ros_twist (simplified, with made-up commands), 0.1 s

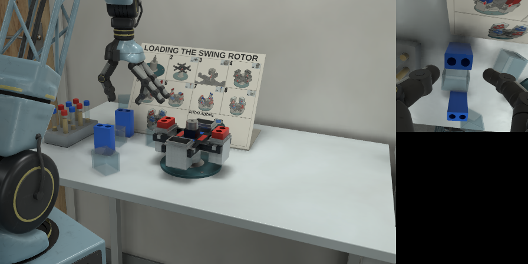R 608 354 131, 0 0 -100, 46 -89 0, 64, tips 0 -45 175, 30 122 159, 0 42 178, -30 124 157. Base. Camera -213 -663 514, 70 61 -36, 67 -74 3

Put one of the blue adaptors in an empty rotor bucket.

twist: {linear: {x: 0.001, y: 0.016, z: -0.025}, angular: {x: 0.02, y: -0.05, z: -0.06}}
gripper: {position: 0.065}
thumb: {thumb_x: 0.000, thumb_y: 0.000, thumb_z: 0.000}
index: {index_x: 0.000, index_y: 0.000, index_z: 0.000}
middle: {middle_x: 0.000, middle_y: 0.000, middle_z: 0.000}
ring: {ring_x: 0.000, ring_y: 0.000, ring_z: 0.000}
cmd_vel: {linear: {x: 0.000, y: 0.000}, angular: {z: 0.00}}
